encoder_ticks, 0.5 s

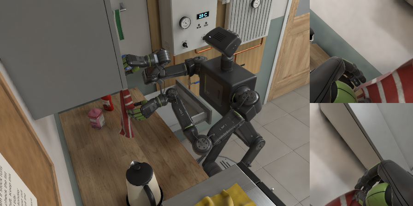R joints 85 15 -41 108 0 -103 28, 564 -127 1390, 75 -29 -59, 63 6 77, 0, tips 16 45 122, 22 57 125, 4 56 124, -13 52 122, -27 54 109. L joints 67 8 -62 109 -4 -92 141, 562 -71 1208, 70 -67 -27, -69 -72 -1, 31, tips 15 -24 124, 21 -70 126, 4 -70 125, -13 -70 122, -28 -72 110. Torso joints 465. Base. Camera 798 879 2002, -28 -73 -62, -90 43 -9
3018,2216,1585,3280,2044,878,2371,0,16,45,122,22,57,125,4,56,124,-13,52,122,-27,54,109,2808,2137,1344,3291,2007,1002,3647,31,15,-24,124,21,-70,126,4,-70,125,-13,-70,122,-28,-72,110,465,0,0,2048

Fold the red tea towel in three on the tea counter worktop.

3018,2216,1585,3280,2043,878,2371,0,17,56,117,20,48,121,4,53,123,-13,52,122,-27,54,109,2808,2137,1343,3291,2007,1002,3647,31,15,-23,125,21,-69,126,4,-70,125,-13,-70,122,-28,-72,110,465,0,0,2048
